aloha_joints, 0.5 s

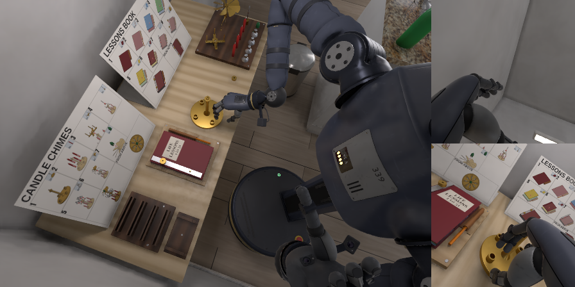R joints 29 82 -102 137 -33 -76 132, 302 -339 87, 29 1 -96, 86 -44 26, 33, tips 15 23 124, 24 71 126, 7 71 125, -10 40 66, -21 40 59. L joints 8 7 -24 140 15 25 51, 319 82 620, 16 -70 70, -3 -71 -70, 96, tips 15 12 123, 21 -106 124, 4 -106 125, -13 -107 122, -28 -104 102. Torso joints 791. Camera 462 65 898, -12 -35 -93, -98 20 6
[0.145, 0.122, -0.411, 2.448, 0.254, 0.431, 0.888, 1.00, 0.015, 0.012, 0.123, 0.021, -0.106, 0.124, 0.004, -0.106, 0.125, -0.013, -0.107, 0.122, -0.028, -0.104, 0.102, 0.510, 1.435, -1.781, 2.391, -0.577, -1.327, 2.310, 0.35, 0.015, 0.023, 0.124, 0.024, 0.071, 0.126, 0.007, 0.071, 0.125, -0.010, 0.040, 0.066, -0.021, 0.040, 0.059, 0.791]

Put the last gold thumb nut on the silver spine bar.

[0.143, 0.122, -0.411, 2.448, 0.253, 0.432, 0.887, 1.00, 0.015, 0.012, 0.123, 0.021, -0.106, 0.124, 0.004, -0.106, 0.125, -0.013, -0.107, 0.122, -0.028, -0.104, 0.102, 0.451, 1.750, -1.863, 2.297, -0.737, -1.012, 2.568, 0.35, 0.014, 0.023, 0.124, 0.024, 0.070, 0.126, 0.007, 0.071, 0.125, -0.010, 0.040, 0.066, -0.021, 0.040, 0.059, 0.792]
